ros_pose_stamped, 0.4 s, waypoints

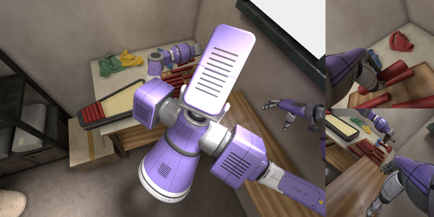R 331 -270 372, 0 0 -100, 47 88 0, 96, tips 15 -12 123, 21 106 124, 4 106 125, -13 107 122. L 629 348 130, 2 2 -100, -46 -89 -3, 10, tips 15 -30 124, 15 -66 125, 7 -45 63, -10 -42 56. Base. Camera -229 -63 1006, 41 30 -86, 60 -80 0
right_pose: {position: {x: 0.3307, y: -0.2704, z: 0.3723}, orientation: {x: -0.240, y: -0.971, z: 0.000, w: 0.002}}
right_gripper: {position: 0.0960}
right_thumb: {thumb_x: 0.0150, thumb_y: -0.0120, thumb_z: 0.1231}
right_index: {index_x: 0.0211, index_y: 0.1057, index_z: 0.1242}
right_middle: {middle_x: 0.0040, middle_y: 0.1062, middle_z: 0.1253}
right_ring: {ring_x: -0.0125, ring_y: 0.1067, ring_z: 0.1216}
left_pose: {position: {x: 0.6295, y: 0.3478, z: 0.1296}, orientation: {x: -0.971, y: 0.239, z: -0.006, w: 0.013}}
left_gripper: {position: 0.0103}
left_thumb: {thumb_x: 0.0148, thumb_y: -0.0299, thumb_z: 0.1241}
left_index: {index_x: 0.0149, index_y: -0.0657, index_z: 0.1253}
left_middle: {middle_x: 0.0069, middle_y: -0.0446, middle_z: 0.0630}
left_ring: {ring_x: -0.0100, ring_y: -0.0423, ring_z: 0.0560}
base: {forward: 0.0000, left: 0.0000, turn_left: 0.000}

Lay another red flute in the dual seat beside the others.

right_pose: {position: {x: 0.3306, y: -0.2704, z: 0.3724}, orientation: {x: -0.240, y: -0.971, z: 0.001, w: 0.002}}
left_pose: {position: {x: 0.5092, y: 0.4570, z: 0.1294}, orientation: {x: -0.994, y: 0.091, z: -0.006, w: 0.055}}
left_gripper: {position: 0.0000}
left_thumb: {thumb_x: 0.0152, thumb_y: -0.0378, thumb_z: 0.1221}
left_index: {index_x: 0.0162, index_y: -0.0565, index_z: 0.1227}
left_middle: {middle_x: 0.0069, middle_y: -0.0447, middle_z: 0.0631}
left_ring: {ring_x: -0.0100, ring_y: -0.0424, ring_z: 0.0559}
base: {forward: -0.0003, left: 0.0000, turn_left: 0.000}
